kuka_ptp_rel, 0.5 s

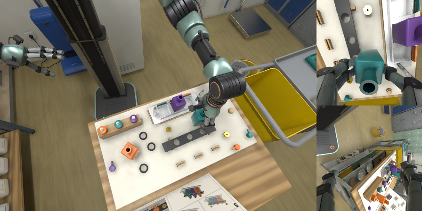R joints -42 8 136 55 -90 -83, 188 -75 196, -3 76 -65, 1 65 76, 126, tips 0 -75 146, 12 74 147, -12 74 147. L joints 13 36 78 33 -92 -8, 477 494 129, 2 4 -100, -100 1 -2, 44, tips 0 30 145, 12 -30 146, -12 -30 146. Torso joints 945. Base. Camera 628 252 692, -37 11 -92, 18 98 5

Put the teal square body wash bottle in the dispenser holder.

R: PTP_REL {A1 -0.26, A2 -0.17, A3 0.16, A4 -0.17, A5 0.01, A6 -0.18}
L: PTP_REL {A1 -2.44, A2 -11.95, A3 13.51, A4 -12.63, A5 -7.83, A6 13.76}
L: GRIP(29.3)
